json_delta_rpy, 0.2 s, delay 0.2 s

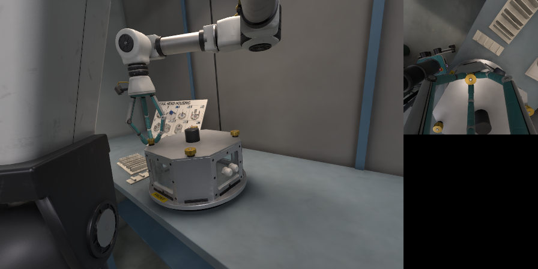R 451 5 177, 0 0 -100, 72 -70 0, 23, tips 0 -18 198, 16 9 199, -14 9 199. Base. Camera -143 -169 328, 97 1 -25, -2 -99 -10

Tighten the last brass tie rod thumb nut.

{"arm": {"position": {"x": -0.7, "y": 0.7, "z": 0.0}, "rotation": {"roll": 0.1, "pitch": -0.3, "yaw": -21.7}, "grip": 0.05}}
